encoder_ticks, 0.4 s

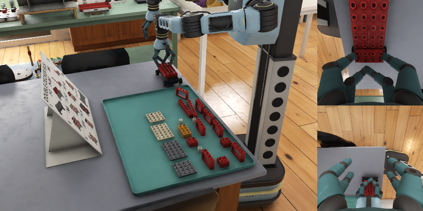R joints 65 61 -60 107 -99 101 30, 459 -283 921, 0 1 -100, -98 -21 0, 80, tips 19 -48 131, 19 48 131, -19 48 131, -19 -48 131. L joints 82 -13 -100 62 -93 79 87, 431 -133 818, -1 0 -100, 98 20 -1, 50, tips 19 31 130, 19 -35 131, -19 -8 133, -19 -4 127. Torso joints 654. Base. Camera 574 1417 1510, -6 -85 -52, -100 9 -3
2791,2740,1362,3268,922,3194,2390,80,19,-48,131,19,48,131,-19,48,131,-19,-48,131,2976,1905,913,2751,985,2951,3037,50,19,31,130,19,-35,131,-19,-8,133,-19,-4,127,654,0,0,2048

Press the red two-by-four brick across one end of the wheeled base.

2790,2740,1362,3268,922,3193,2390,80,19,-48,131,19,49,131,-19,49,131,-19,-49,131,2970,1904,912,2745,987,2949,3032,35,19,6,122,19,6,116,-19,30,104,-19,-29,107,654,0,0,2048
